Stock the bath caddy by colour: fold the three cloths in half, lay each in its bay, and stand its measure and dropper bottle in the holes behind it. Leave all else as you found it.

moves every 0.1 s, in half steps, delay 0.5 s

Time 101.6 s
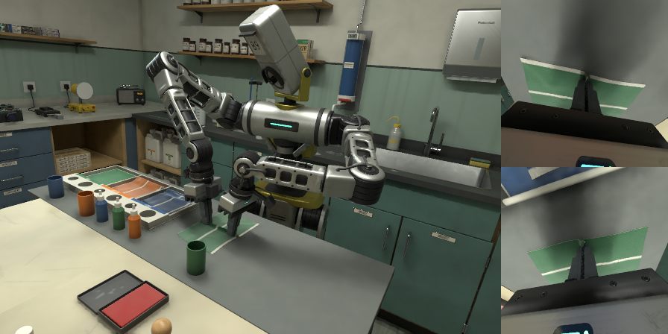C518 R475614460515598490558499582002e433508502 L494614448486598510442500419002e572562428

R500458500 L500458500
R497458499 L500458500
R498458501 L500458500
R500460500 L500460500
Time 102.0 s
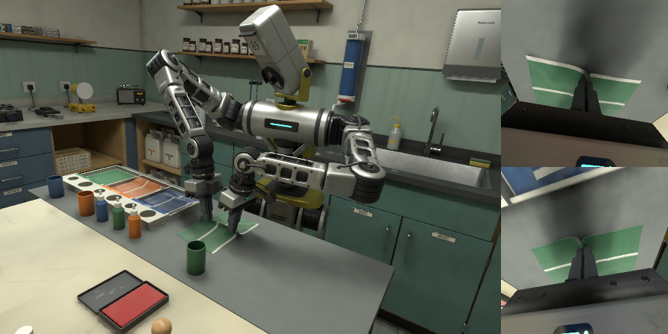C518 R476609460514599490558500582002e433505505 L494609448486598511442500419002e572560427

R500460500 L499458498
R500460500 L500458500
R499458498 L500458500
R499458498 L500458500
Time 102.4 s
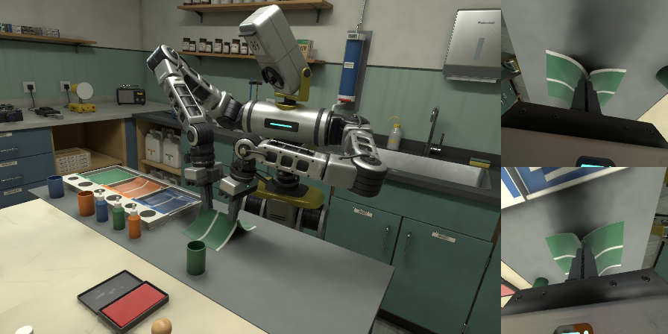C518 R475600460514599490558500582002e431502511 L494600448486598511442500419002e571555426

R500458500 L500458500
R500460500 L500458500
R500460500 L500460500
R500460500 L500460500e497472499
